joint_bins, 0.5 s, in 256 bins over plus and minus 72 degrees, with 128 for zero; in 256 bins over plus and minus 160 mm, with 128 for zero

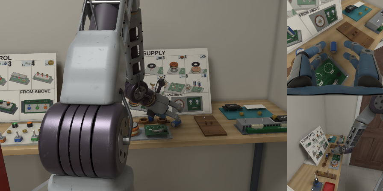R joints -23 37 128 44 -42 72, 880 120 71, 78 -18 -59, -17 -98 7, 46, tips 18 -31 147, 18 31 147, -18 31 147, -18 -31 146. Torso joints 380. Base. Camera -15 -300 476, 81 49 -32, 51 -86 -2

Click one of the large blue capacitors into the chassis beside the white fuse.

128 130 129 122 122 138 92 128 128 128 128 128 128 128 128 128 128 128 128 128 128 128 128
